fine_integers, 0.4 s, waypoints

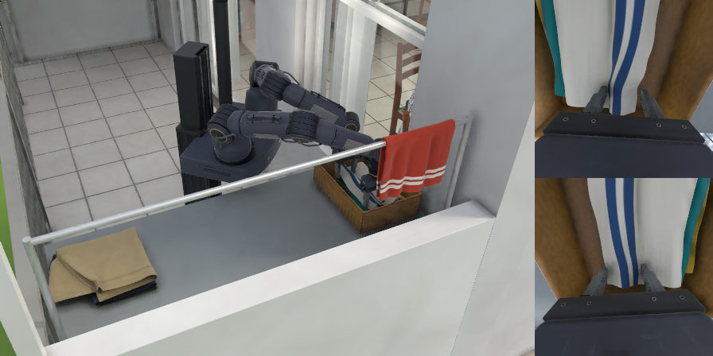R 608 -147 863, 0 0 -100, 71 70 0, 60. L 470 -8 863, 0 -1 -100, -71 -71 0, 60. Base. Camera 756 -1735 2143, -27 75 -60, 94 33 0
60813,-14749,86260,12066,29001,19,5991,46973,-797,86253,29008,-11977,84,6028,0,0,0

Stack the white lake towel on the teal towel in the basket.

61176,-14413,86273,12045,28945,59,7562,47321,-442,86324,29034,-11987,177,7529,-3,-3,-2
